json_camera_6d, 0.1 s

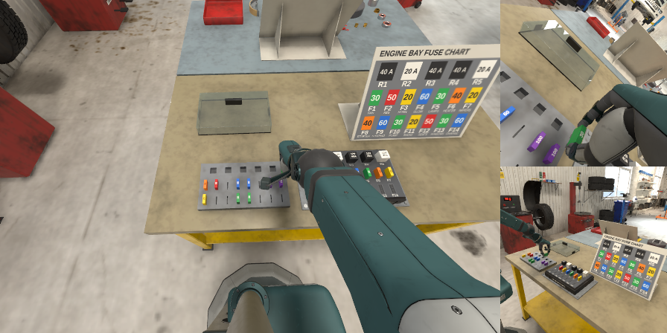R 95 6 564, 0 47 88, -4 -88 47, 13, tips 15 28 124, 16 67 125, 7 45 63. Base. Head 88 62. Camera 613, 0 -47 -88
{"arm": {"position": [0.095, 0.006, 0.564], "rotation": [-0.999, 0.034, -0.014, -0.037, -0.882, 0.470], "gripper": 0.013, "thumb": [0.015, 0.028, 0.124], "index": [0.016, 0.067, 0.125], "middle": [0.007, 0.045, 0.063]}, "base": [0.000, 0.000, 0.000], "head": [1.536, 1.082]}

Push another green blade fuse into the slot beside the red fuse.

{"arm": {"position": [0.095, 0.006, 0.564], "rotation": [-0.999, 0.033, -0.015, -0.036, -0.882, 0.470], "gripper": 0.000, "thumb": [0.016, 0.039, 0.121], "index": [0.017, 0.056, 0.123], "middle": [0.007, 0.045, 0.063]}, "base": [0.052, 0.000, 0.000], "head": [1.535, 1.082]}
